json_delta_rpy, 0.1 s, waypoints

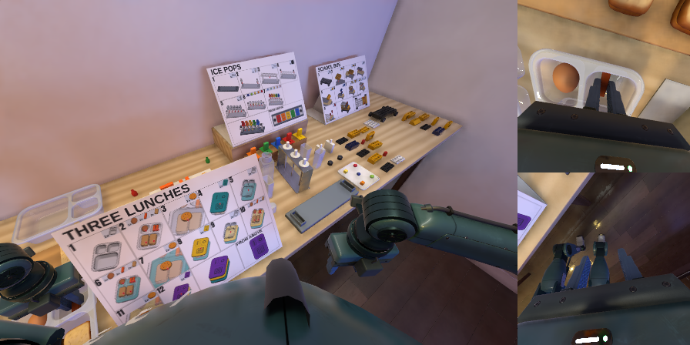R 289 -167 123, 0 0 -100, 18 -98 0, 50. L 179 468 27, -4 5 -100, 65 -75 -7, 13. Base. Head 6 45. Camera 111 8 579, 71 7 -70, 10 -100 0

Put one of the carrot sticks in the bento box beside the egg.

{"right": {"position": {"x": 1.0, "y": -0.7, "z": -0.1}}, "left": {"position": {"x": 0.1, "y": 0.1, "z": 0.6}, "rotation": {"roll": 0.0, "pitch": 0.0, "yaw": 0.3}, "grip": 0.09}, "base": {"forward": -0.1, "left": -0.1, "turn_left": 0.0}, "head": {"pan": -0.3, "tilt": 0.0}}
